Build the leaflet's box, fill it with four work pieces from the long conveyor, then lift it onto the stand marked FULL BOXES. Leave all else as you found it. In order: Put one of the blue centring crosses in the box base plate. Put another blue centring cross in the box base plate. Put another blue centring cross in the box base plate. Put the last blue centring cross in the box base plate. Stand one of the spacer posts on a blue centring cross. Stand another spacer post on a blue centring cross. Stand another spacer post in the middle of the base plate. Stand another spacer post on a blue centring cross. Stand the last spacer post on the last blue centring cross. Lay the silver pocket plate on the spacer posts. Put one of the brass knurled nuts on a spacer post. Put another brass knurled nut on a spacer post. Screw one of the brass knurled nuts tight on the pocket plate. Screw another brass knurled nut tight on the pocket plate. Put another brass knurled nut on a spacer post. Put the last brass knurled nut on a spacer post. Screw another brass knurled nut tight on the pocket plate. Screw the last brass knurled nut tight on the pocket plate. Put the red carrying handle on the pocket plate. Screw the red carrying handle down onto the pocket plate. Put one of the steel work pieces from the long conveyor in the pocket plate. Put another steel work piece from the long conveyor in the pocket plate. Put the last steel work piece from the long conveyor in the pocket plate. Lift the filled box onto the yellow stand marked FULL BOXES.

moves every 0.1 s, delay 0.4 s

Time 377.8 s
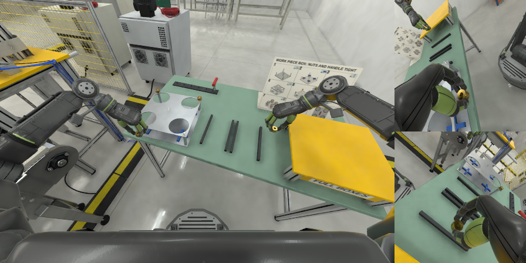C552 R585612345498600494402499518016t515531624i524562625m506562625r490543556l478542551e623561273 L433612338500600502401500510017t515469624i524439625m506437625r490457556l478458551e378574276 E500552

R459498500500494500500i498490497 L493499510500468500500
R459498500501494500500 L493499509501468500500t501486496i498507498m500507497
R459498500501494501500e487501518 L494499509501469499500t501485496m500508497
R458498500500494501500e484500521 L494499509500468499500t501485495
R458499500500494500500 L494499510500468500500i499508497
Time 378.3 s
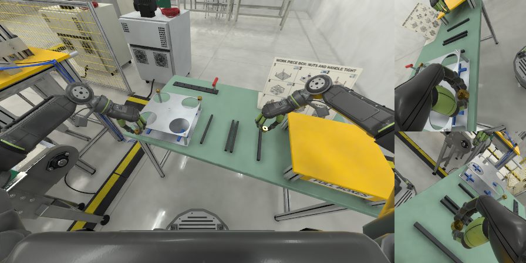C552 R572612345499600494401499512016t515531624i524562625m506562625r490543556l478542551e620562278 L432612342501600502403501474017t515469624i524439625m506437625r490457556l478458551e375573271 E500552

R458499500501494500500 L494499510501468500500
R459499499500494501500 L494499510500468500500t501486496
R459499499500494501500 L494499510500468500500
R460499500500494500500e476500521 L495499510500468500500t501484495
R460499500501494500500 L495499510500468500500
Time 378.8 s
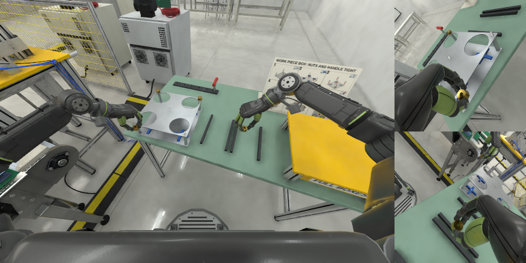C552 R549611346499600494400499500016t515531624i524562625m506562625r490543556l478542551e613564289 L428612347500600502435502424017t515469624i523439625m506437625r490457556l478458551e372570265 E500552

R459499500501494501500 L494498510500468501500
R459499500500494501500 L495498510500469501500
R459498499500494500500 L495499510500468501500e515507523
R459498500501494500500 L495499510500468501500e518508525
R459499500501494501500 L494498511500468501500e521509526
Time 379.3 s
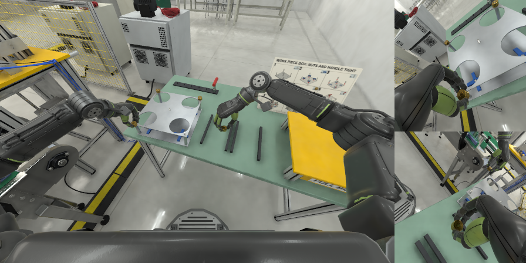C552 R527611346500600494401499488016t515531624i524562625m506562625r490543556l478542551e600565300 L424612353499600502489502401017t515469624i524439625m506437625r490457556l478458551e374573268 E500552

R459499499500493501500 L495499510499468500500
R462498499500494500500 L495498510499469501500
R464499499500495500500e465496510 L495499510499470501500
R470499499501495501500e469497508 L496498508500474501500
R478498499501496501500 L498499506500479501500
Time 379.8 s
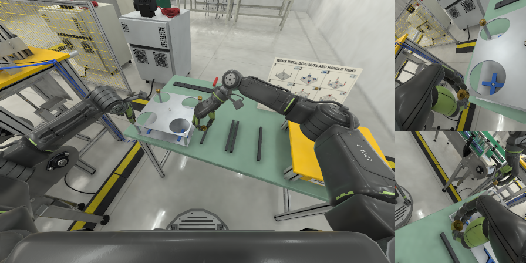C552 R502612346500600494403498476016t515531624i524562625m506562625r490543556l478542551e579566311 L421612360498600501552502415017t515469624i524439625m506437625r490457556l478458551e385578282 E500552

R488498498 L499498503500488501500
hold
L501498498
hold
Rt501516495m501493498
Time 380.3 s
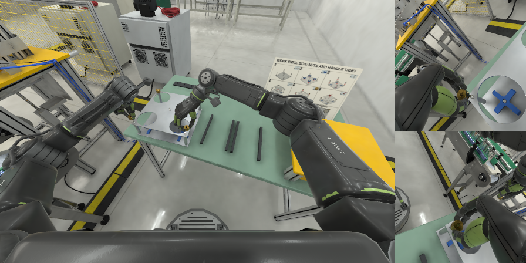C552 R485612346500600494406498467016t515531624i524562625m506562625r490543556l478542551e565565314 L418612365497600499586502448017t515469624i524439625m506437625r490457556l478458551e396580292 E500552

hold
R502499500
hold
R502499499
Rt502515495m499493497
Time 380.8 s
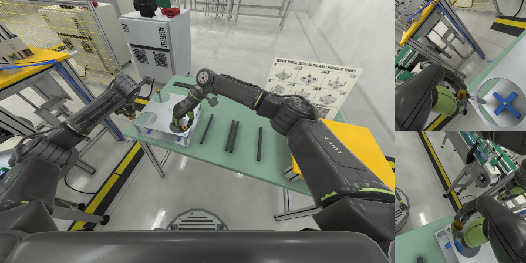C552 R485611347500600494406498467016t515531624i524562625m506562625r490543556l478542551e565565314 L418612365497600499586502449017t515469624i524439625m506437625r490457556l478458551e395580292 E500552

hold
hold
R500504499 L501504500
R499510498501500501500 L501509500499500501500
R499512498501500502500 L501510499499500502500
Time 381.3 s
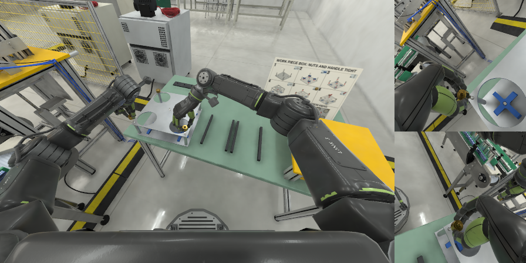C552 R485612347500600494406498467016t514531624i524562625m506562625r490543556l478542551e565565314 L418612365497600499586502449017t515469624i524439625m506437625r490457556l478458551e395580292 E500552

R500510498501500502500 L501507499i498507498m500509496
R500507498 L502505499
R501504498t503515495i498491497 L501503499
R501503499 L501503499
R501504499 L501503499
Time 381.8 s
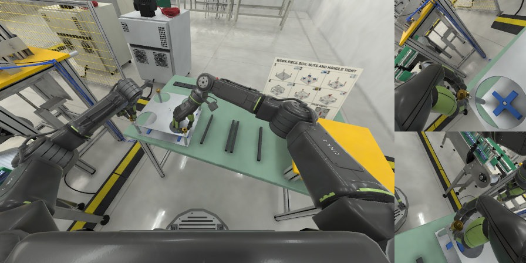C552 R484616347498600495406497467016t514531624i524562625m506562625r490543556l478542551e565568313 L418616365495600498586503449017t515469624i524439625m506437625r490457556l478458551e396582292 E500552

R501505499 L501504499
R501505499 L501504499
L501502499
R501501498
L501500499
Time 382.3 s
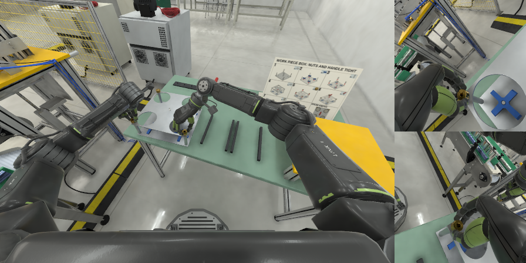C552 R484619347498600495406496467016t515531624i524562625m506562625r490543556l478542551e565570313 L418619365495600498586503449017t515469624i523439625m507437625r490457556l478458551e396583291 E500552

hold
R501501499500503500500t503517495i498490497 L501500499500503500500
R501501499500517500500 L501500499500518500500
R501501498500533500500e529495496 L501500498500535500500e473491479
R502501498500539499500 L501500498500544501500
R502501498499538500500 L501500498500546501500
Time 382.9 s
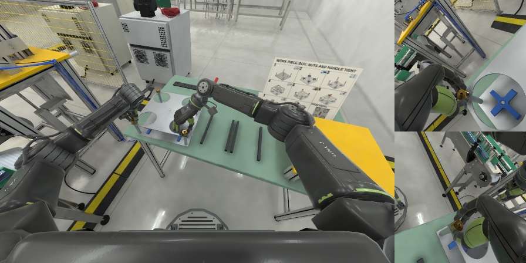C552 R484620347498600495405496468016t515531624i524562625m506562625r490543556l478542551e565571313 L418620365495600498586503448017t515469624i523439625m507437625r490457556l478458551e396583291 E500552

R501501499500537500500 L500500498500546500500
R501501498500536500500 L500500498500545500500
R501501498500536500500e503500499 L500500498500543500500
R501501499499538500500 L500500498500541500500
R501501499499542500500 L500500499500539500500
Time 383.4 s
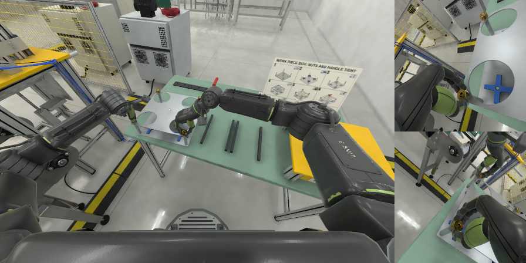C552 R484620347496600497405497532016t515531624i524562625m506562625r490543556l478542551e578566311 L418620365494600502526503403017t516469624i523439625m507437625r490457556l478458551e382578278 E500552

R501500498500545500500 L500500499501537500500
R500500498501547500500 L500500499501537500500
R500500499500548500500e463509506 L500499500500538500500
R500499499500548500500 L500499500500540500500
R500499499500545499500t503512497i499493498m500495498 L500499500501539500500t499488496i499505498m500506497
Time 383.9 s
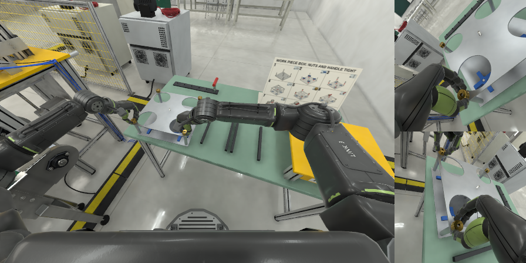C552 R484620347494600498444499583016t515531624i524562625m506562625r490543556l478542551e577567311 L418620365495600505459502409017t516469624i523439625m507437625r490457556l478458551e377573273 E500552

R500499498500529499500t501504499i500498499m500498499 L501499500501525499500t499496499i500502499m500502499
R500499498500511499500t500499500i500501500m500501500 L501499500500509499500t499501500i500499500m500499500
Rt501497500i500503500m500503500 Lt499503500i500497500m500496500
Rt501496500i499504500m500504500 Lt499504500i499496500m500496500
R501499499
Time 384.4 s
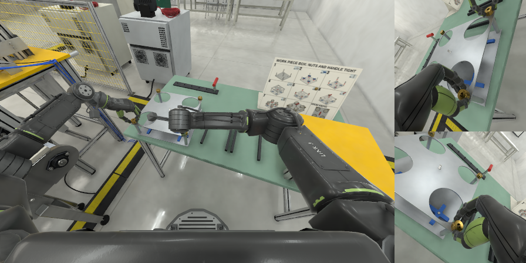C552 R484621346495600502523499597016t514531624i524562625m506562625r490543556l478542551e559573313 L418620365499600507410503456017t517470624i523438625m507438625r490457556l478458551e382575279 E500552

Rt500499500i500502500 Lt499501500i500497500m500498500r500501501l500500501
Ri500502500m500501500r500498504l500499503 Lr500502503l500501504
Rt500499500m500501500r500499504 Lt499500500i501498500r500503504l500501503
Ri500501500r500498507l501498506 Lr500501506l501502505
Rl500499504 Lr500501505l500500503
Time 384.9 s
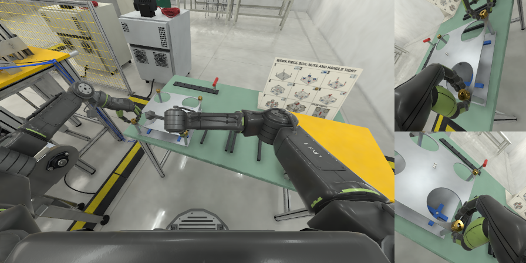C552 R484621346496600502527499596025t515527624i523566625m506567625r490543556l478542551e556574313 L418620365500600507409503459026t516474624i523434625m507433625r490457556l478458551e383575281 E500552

Rr500500503l500500503 Lt500501500r500501503l500500503
Rr500500502l500500502 Lr500500502l500500502
R501499499500496500500r500500502 L501499499500497501500r500500502
R501499499500479500500e519493501 L501499499500482501500
R502499500500460500500r500500502l500500501 L501499499499466500500l501500501e485493480
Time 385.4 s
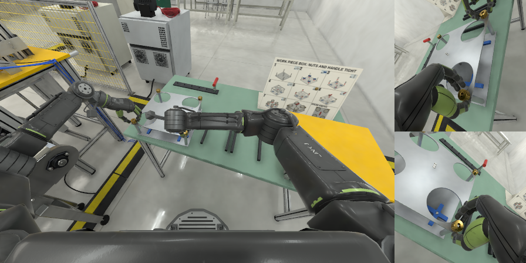C552 R485621346496600502527499596027t514526624i523568625m506568625r490541563l478540557e556574313 L418620365500600507409503459027t515474624i524432625m507432625r490460563l478460557e383575281 E500552

R503499499500450500500 L502498498499459499500r500500501
R502498499500447500500 L503497499500459499500
R502499499501449500500l501499501e531487495 L502499499500461499500l500501501
R501499500501452500500 L501499500500461498500
R501499500500457500500e511482500 L501499500500461498500
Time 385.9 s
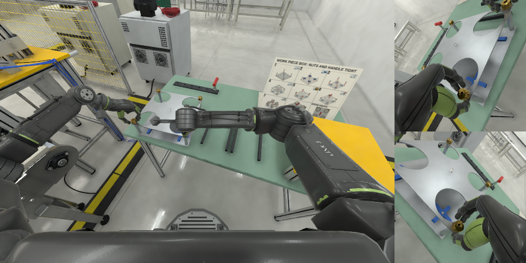C552 R485621346496600500488499599027t514526624i524568625m506568625r490541566l478540559e564571313 L418620365498600505428502431028t515475624i524432625m507432625r490460565l479460559e380574276 E500552

R501498501500461501500 L501499499499460499500
R501497501501463501500 L501499499499457499500
R501497500501464501500 L501498500500454499500
R501498499501463501500t501503500i500496500m500495500 L501498500500452499500t500496500i500504500m500504500
R501499499501461500500 L501499500500451498500
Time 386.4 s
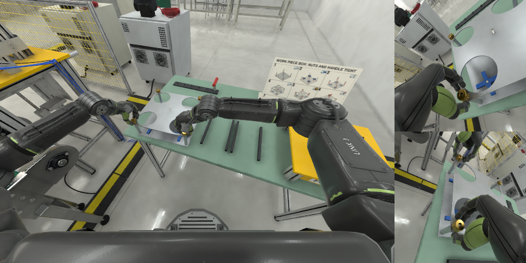C552 R485621346498600498416499554027t514526624i524568625m506568625r490541566l479539560e578563312 L418620365497600503493503400028t515475624i524432625m507432625r490460566l479461560e377573273 E500552

R500499499501474500500i500496500m500495500 L501499499500469499500i500504500m500504500
R500499498500506500500t500503501i500496500m500501500 L501499498499507500500t500501500m500501500e496496497
R501499498500531500500t500501500i500499500m500499500 L500499497499537501500t500492498i499503499m499503499r500500499l500500499
R501498498500536500500t501512496i499495498m500493497r500500498l500501498 L500498496500546501500t501483495i499507498m499507497r500500497l501500497
R501499498500535500500t502522492i498490496m500488495r500500497l500500497e511491498 L501499497500547501500t502476492i498510497m499511496
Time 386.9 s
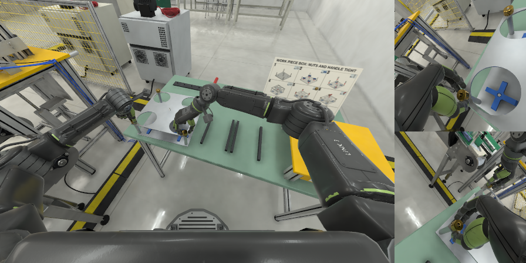C552 R484620347498600499401498489021t515528624i524565625m506564625r490541566l479539560e573566312 L418620365500600502570502428022t515472624i524435625m507435625r490460566l479461560e387580284 E500552

R501499500500536500500m500488495l501500497e506506497 L501499499500545500500t501478492i498512496m500513495r500500497l501499497
R501498500500538500500i499490497m499487495r500500497l501500497e499514498 L501498499500544500500r500500497l501500497
R501498500500542500500m499488495r500500497 L501498499500542500500t500480492m500511495r500500497l500500498
R501498500500547500500r500500497l500500498 L501498499500540500500t500481493i499510496m500510495r500500497l500500498
R501497500500551500500t502518494i498492497m500490496r500500497l500500498 L501498499500539500500t500483494i499509497r500500497l500500498
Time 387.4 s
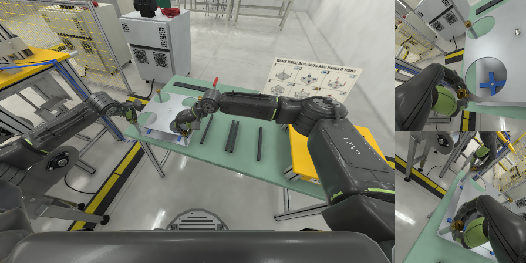C552 R485621346499600499409499541016t515532623i523562625m506563625r490541564l479539558e578563312 L418621365498600502510502401016t517468623i523437625m505437625r490460563l479461557e380576276 E500552

R500497500500553500500t502513496i498494498m500493497 L501498499500540500500t500488496i499507498m500507497
R500497500500553500500t500505499i499498499m500498499r500500501l501500500 L500498499500543500500t500495499i499502500m500502500r500500501l500500501
R501497499500546500500t500499500i500501500m500501500l500500502 L501498499501540500500t500501500i500499500m500499500
R501497499500510500500t500498500i501503500m500504500e490499501 L501498499501509500500t500503500i500497500m500497500
R501498499500470500500t501497500i501504500m500504500l500500501 L501499499500474500500i500497500m500497500
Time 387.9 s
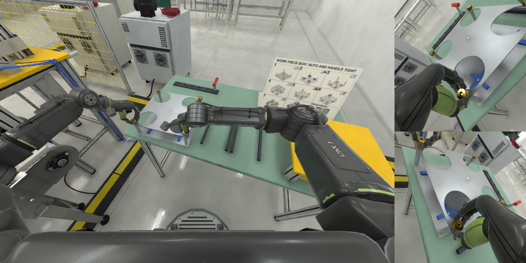C552 R485621346498600499480501598016t515531623i524561625m505562625r490540560l479539554e568571313 L418620364499600501433500426016t516468623i524438625m506437624r491461559l479461553e379573276 E500552

R502499499501450500500 L502498498500459500500
R503500498501446500500t500499499e540490495 L503498498501458500500
R502500499500448500500 L502499499501461500500m500499500
R500500499500452501500t499500500i499501500m500501500r500500502l500500501 L501499500500462499500t499501500i500499500r500500502l500500502
R500499500500456501500t500499501l500500502 L501499500500460499500t499502500m500499500r500499504l500500503
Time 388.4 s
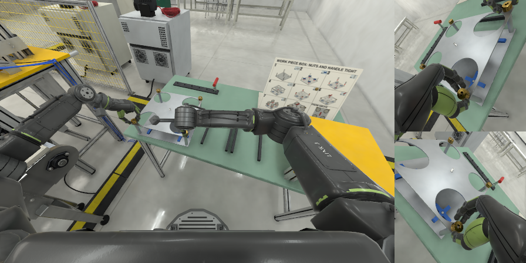C552 R485621346498600499486501599024t515527624i525565625m505566625r491540561l479539555e564572313 L418621364499600501429500430023t517471624i524434625m506434625r491460560l479461555e381574277 E500552

R501499499500460501500i499501501m501501500r500500502 L502499499500458499500t499503500i500498500
R501499499500462502500i500501501r500500502l500500502 L502498499501455500500t499503501m501499500r499500503e512508516
R501498499500462502500t500503500i500498500m501497500r500500503l500500503 L501498500500451500500t499499501i500502500m501503500r499500502l500500502
R500498500500460501500t500504500i500495500m500495500l500500502 L501498501500449500500t499497501i500504501m500504501
R500499500501460501500t500504500i500495500 L501499500500451500500t500495500i500504500m500504500
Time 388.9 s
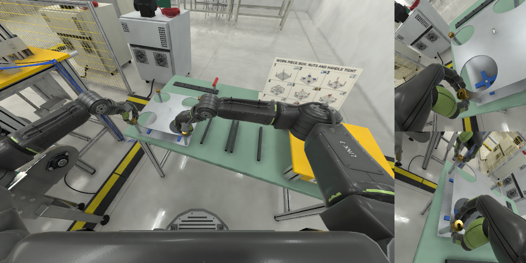C552 R485621346500600499415500552026t515526624i524567625m505568625r491540563l479539557e578567311 L418621365499600501495501400025t516473623i524433625m506432625r491460563l478461557e377573273 E500552

R500499499501486501500t500504500i500496500m500501500 L501499499500483501500t500495500i500505500m500501500
R501499498500519500500t500502499i499499499m500499499 L501499498499523501500t501495499i500502499m500502499l501500500e486492487
R501499498500536500500t501512497i499494498m500494498r499500498l501500498 L500498496499544501500t501487496i499504498m500506497r500500497l501500498
R501499498500538500500t502519493i498490496m499489496r500500497 L500498497500549501500t501482493i499506497m500509496
R501498499500537500500t503521493i498489497m499489496r500500497l501500497e508498498 L501499498500548500500t500484494i499508497r500500497l501500497
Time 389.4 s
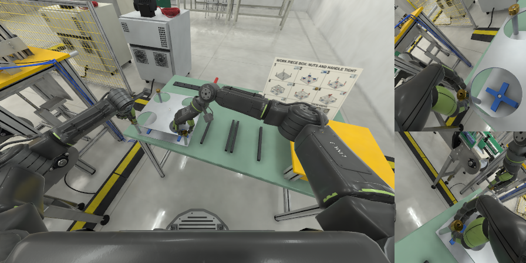C552 R484620346498600499401498487020t516528624i524563626m506564625r491540566l478539560e572569312 L418620365500600502572502430021t515471625i524436625m506435626r490460566l478461559e388579285 E500552

R501498500500537500500r500500497 L500498499500545500500t499483494i499510497m499512496r500500497
R501498500500541501500r500500497l501500497e494513499 L500498499500543500500t499481493i498511497m499513495l501500498
R501498500500545500500t502518494r500500497 L500498499500541500500r500500497l500500498
R500498500500549500500t502517495i499491497m500492497r500500497l500500498 L500498499500540500500i498510497m500512495l500500498
R500498500500552500500t501514495i499492497m500493497l500500498 L500498499500540500500t499483494i499509497m500510496
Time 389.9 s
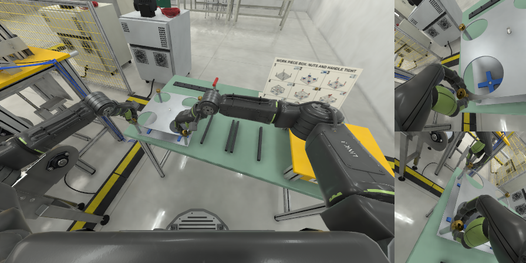C552 R485621346499600499412499548016t515532624i524562625m506563625r490540563l479539557e578566311 L418621364499600502501502400016t517467623i524438624m507436625r490460563l479461556e378574275 E500552

R500497500500554500500t501507498i499496499m500497499r500500499l500500499 L500498500500542500500t499492498i500504499m500505499
R500497500500553500500t500501500i499501500m500501500r500500501l500500501e453509503 L500498500500544500500t500501500i500499500m499500500r500500501l500500501
R501497499500540499500t501498500i500503500m500503500 L501498499500534499500t500502500i500497500m500498500
R501498499500518499500t501497500i500505500m500504500 L501498499500517499500t499503500i500497500m500496500
Rr500500501 Li500498500
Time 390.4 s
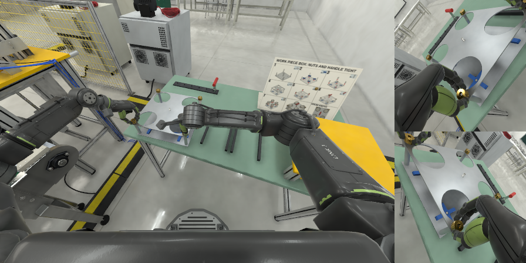C552 R484621346498600499481501598016t515531624i524561625m505562625r491540559l479539553e569574312 L418621364498600502431500427016t517468623i523438625m506436625r490460559l479460554e378572275 E500552

L502497499m500498500
R501499498500500500500i500502500m500501500r500500501l501500501 Lt499502500i500499500r500500502l501500501
Rt500499500r500500502l500500502 Lt499502500i500498500l501500502
R500499499500495500500t500498500m501501500r499501503l500500503 L501499499500495500500r500500502
R501499500500476500500r499501503l500500503 L501499499500478500500t499502500m500499500r500500502l500500502
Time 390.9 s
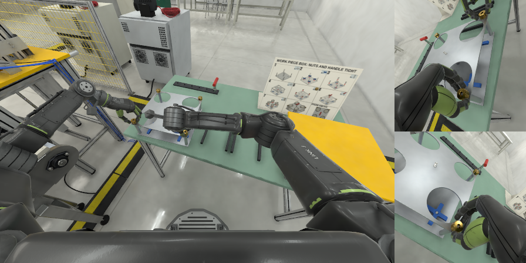C552 R485621346498600500527501596025t515527624i524567625m505567625r491540561l479539555e555577312 L418621364500600502409500459023t517471624i524435625m506432625r490460560l478460555e384573283 E500552

R502499500500457500500r500500502e539490500 L501499498500462500500r500500502
R502499498500448501500m500501500r500500502l500500502 L502498498500458500500i500499500r500500502l500500502
R502499498500447501500 L503498498501460500500
R502499499501449501500e532489495 L502498499501461499500r500499502
R501499499500452501500 L501499500500461499500l500500501
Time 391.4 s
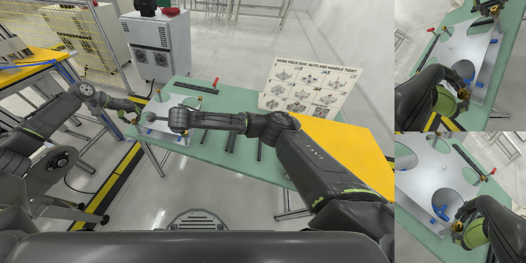C552 R485621346499600499494501600028t515525624i524568625m506568625r490540565l479539558e564574312 L418621364499600501425500434027t516474624i524432625m506432625r490460564l479461557e380572277 E500552

R501499499500456501500 L501499500500460499500
R500499499500459502500e504491501 L502499500500458499500
R501498500500461502500 L502498500500455500500e513508518
R501498500500462501500t500501500i500498500m500498500 L501498500500453500500m500502500
R501498499500461501500t500504500i500496500m500496500 L501498500500451500500t500497501i500503501m500505500
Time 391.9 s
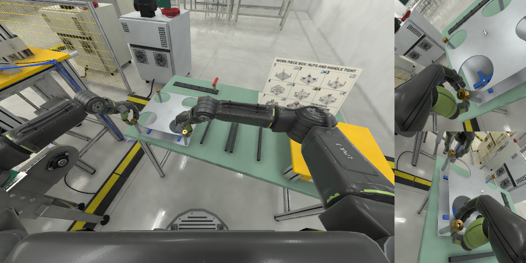C552 R485621346499600499417500556028t515525624i524568625m506569625r490540566l478539560e578569311 L418621364499600501489501401028t516474624i524432625m506431625r490460566l478461559e377572273 E500552

R501499499500458501500i500496500m500496500 L501498500500450500500
R500498499501479501500t499504500i500496500m500496500 L501498499500476501500t500496500i500504500m500505500
R500499498501514500500t499503500i500496500m500496500 L501499498499516501500m500501500
R502499498500535499500t500504499i500498499m500498499e522490497 L501499497499541501500t500492498i500504499m500504498r500500499l501500499e477487477
R501499497500539500500t502514496i499494498m500495497r500500498l501500498 L501498496500547500500t501485496i499507498m500507497r500500497l501500497
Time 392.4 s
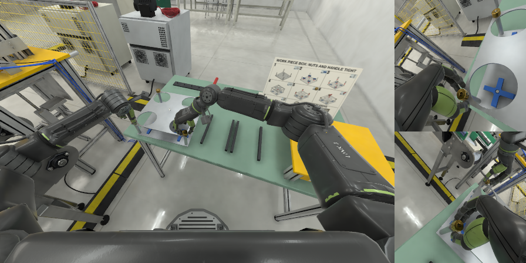C552 R485620347499600499400499495023t516528624i524565625m506566625r490540566l478539560e574569312 L418620365500600502563502422025t516473624i524433626m506434625r490459566l478461559e384576282 E500552

R501499499500538500500t503522492i498491496m499489495r500500497e513499496 L501498498500547500500t501480493i499510497m500511495
R501498500500538501500t503520493i498491497l501500497e505511496 L501499499500545500500t500483494r500500497
R501498500500540500500t503520493i498490497m500488495r500500497e497516497 L501498499500544500500i498510497m500512495r500500497l500500498
R501498500500545500500r500500497l501500498 L501498499500542500500t499484495m500511496r500500497l500500498
R501498500500549500500t502518494r500500497l500500498 L500498499500540500500t499485495i499508497r500500497l500499498
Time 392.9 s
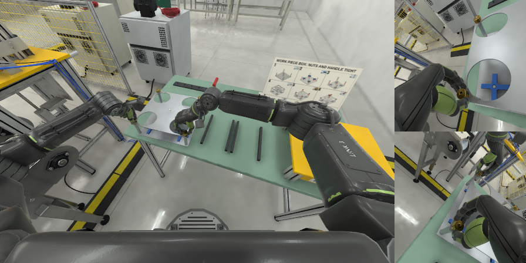C552 R485621346499600499404499529017t515531624i524562625m506564625r490540565l479539559e577567311 L418620364499600501525502403016t517467624i524437625m506436625r490460564l479460557e381574278 E500552

R501497500500551500500i499491497m499489496r500500497l500500498 L500498499501539500500t499485495i499507498m499510497r500500497l501499498
R501497499500553499500t501512496i499494498m499493497r500500499 L500498500501541500500t500490497i499505499m500506498r500500499l500500499
R501497499500553499500t500503499i500499499m500498499r500500501l500500501 L500498500500543500500t500497499i499501500m500501499r500500501l500501501
R501497499500540499500t500499500i499502500m501502500 L501498500500534500500t500501500i500499500m500498500
R501498499500501500500t500497500i499504500m501504500e498498501 L502498499500501500500t499503500i500497500m500496500
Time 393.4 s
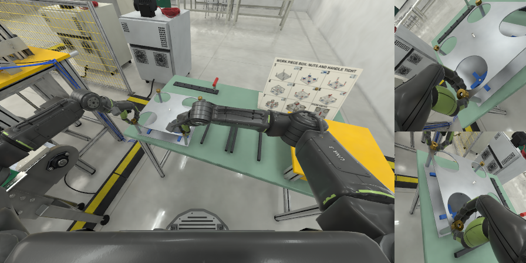C552 R485621346498600498465501594016t516532624i524561625m507563625r490540560l479539555e571575311 L418621364499600501443500418016t517468624i524438625m506437625r490460560l479460554e377570274 E500552

R502498499501465500500t500497500e531491500 L502498499500470501500t498503500i500496500m500495500
R503499499501450500500i500502500m500501500 L502498498500460500500m500497500
R502500498500448500500 L503499498501461500500t499502500r500500501l500500501
R501500499500449500500e531489496 L501500499500462500500t499502500i500499500r500500502l500500502
R501499500500452501500i500501500r500500502l501500501 L501499499500462499500t499502500i500499500r500500503l500500503
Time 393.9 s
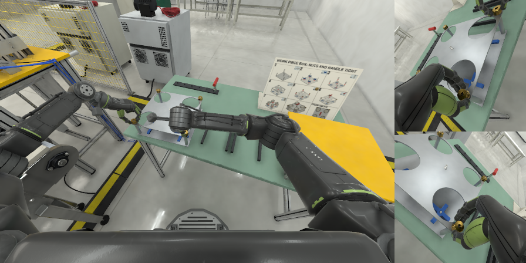C552 R485621346498600499502501600022t516528624i523565625m507567625r490540561l479539555e560578311 L418621364499600501421500439022t518471624i523436625m506434625r490460561l479461555e382572279 E500552

R501499499500455502500 L501499499500460499500i500499500r500500503l501501502
R501499499500458502500t500499500i500502500m500501500r500500502l500500502 L501499499500458500500i500499500l500500502
R501499499500460502500t500498500r500500502 L501498500500454500500r500500502l500500502
R500498499500461502500t500502501i500498501m499497501r500500503l500500503 L501498500500451500500t499497500i500503500m500503500
R501499499500460501500m499496501 L501499500500450500500t499496500i500504500m500505500e526511531
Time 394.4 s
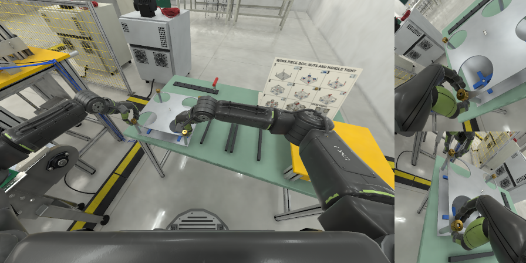C552 R485620346499600499418500557025t515527624i523567625m507567625r490540562l479539556e578572310 L418621364499600501489501401027t516474624i523433625m506432625r491460564l479461558e377570273 E500552

R501499499501458501500t500504500i500496500m500495500 L501499500500451500500i500504500m500505500
R500499499501482501500t500502499i500498499m500498499 L501498499500479501500t500496500i500504500m500504500
R500499499500517500500t500508498i500496499m500496498r500500499l500500499 L502499498499519501500t500499500i500501500m500501500
R502498498500537500500t501516496i499493498m500493497r500500497l500500497 L501499496499543501500t501489496i499505498m500506497r500500499l501500499
R501498498500540500500t502523493i499489497m499489496 L500498496500550501500t502479493i499508497m500510495r500500497l501500497e476486473
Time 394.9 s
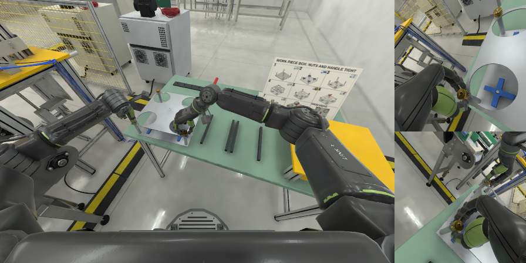C552 R485620346499600499401499485021t516529625i523565626m506565626r490540566l479539560e570572312 L418620365500600502570501429021t515471624i523436625m506435625r491460566l478461559e387576286 E500552

R500498498500539500500t503522492m499488495r500500497l501501497e511501496 L501499498500549500500i499509497e480485477
R500498499500539500500t503521493i498490497m499487495r500500497 L501498499500546500500t500482494i499510497m499512496r500500497l501500497
R501498499500541500500t503518494i498492498m500489496l501501498 L501498499500543500500m499511496r500500497l501500498
R500498499501544500500t504516495i498493498m500490496r500500497l500500498 L500498499500540500500t500483494l500500498
R500498499500547500500t503513496i499493498m500492497l500500498 L500498499500538499500t499484495i499508498m500510496r499500497l500500498
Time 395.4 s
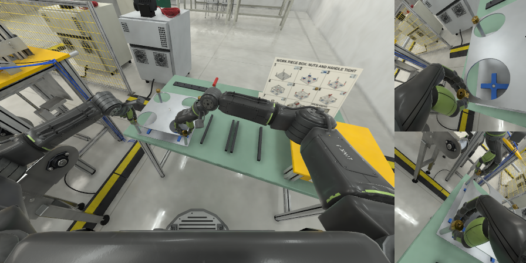C552 R485621346499600498405499531016t515532624i524562625m506563625r490540563l479539557e577571310 L418621364499600501522502402016t517467623i524437625m506436625r491460564l479461557e380573278 E500552

R500498499500549500500t503512496i499494498m500493497r500501497l500500498 L500498499501538500500t499485495i499507498m500509496l500500498
R500498499500551499500t501508498i499496499m500495498r500500499e459504507 L500498499501539500500t499490497i499505499m500506498r500500499
R500498499500553499500t500502500i500499500m500499500r500500501l500500501 L500498500500543500500t500497499i500501499m500501499r501500501l500500501
R500497499500547499500t500499500i500502500m500501500 L501498500500540500500t500501500i500498500m500498500
R501497499500528499500t500497500i500504500m500504500e472501501 L501498500501524500500t500503500i500496500m500496500
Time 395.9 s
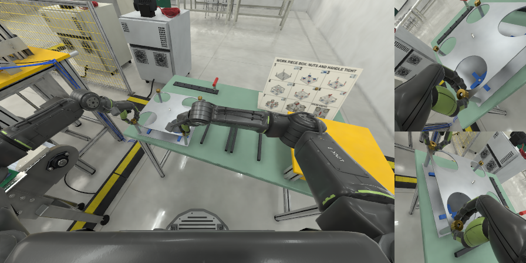C552 R485621346498600498457501590016t515531624i524562625m506563625r491540559l479540553e574575310 L418621364499600501448500415016t516468624i524438625m506437625r490460559l479461554e376569274 E500552

Rt501496500i500505500m500504500 L502498499t499503500
R502499498
Rm500502500r500500502l500500501
Rt500499500l501499502
R501499499500499500500l501498503
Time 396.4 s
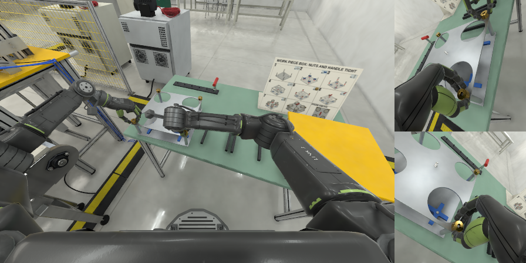C552 R485620346498600499527501596023t514528624i524565625m506566626r491540560l479540554e556578311 L418621364500600502409501458022t517471624i524435625m506434625r491460560l479461554e383572282 E500552

R501499500500484500500r500500502 L500499499499487501500
R501499500500463500500i500501500l500500502 L501499499499468501500
R502499499500450500500m501500500r499500502l500500502 L502498498500459500500m500499500r499500501l500500501
R503499498500447501500r499500502e542490496 L502497498501459499500t499501500i500499500r499500502l500500502
R502499499500448501500r500500502l500500502 L502498499501461500500i500498500l500500504
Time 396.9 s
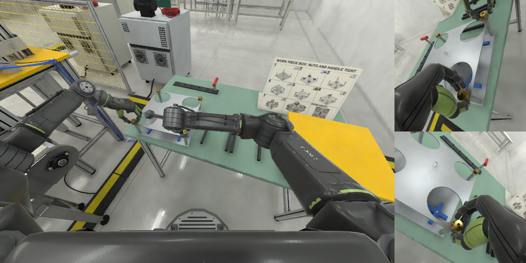C552 R484621346498600499524501597028t515526624i524568625m506569626r491540562l479539557e555578312 L418621364500600502410501456025t516473624i524434625m506432625r491460560l479461555e383572282 E500552

R501499500500450501500r500500502 L502499499500462500500t499502500r500500502
R501499500501454501500 L501500500500461499500r500500502
R501499500501458502500 L500500500500459499500r500500502l500500501
R501499500500460502500 L501498499500457500500r500500502e510506514
R501498500500461501500 L501498500500453500500r500500502
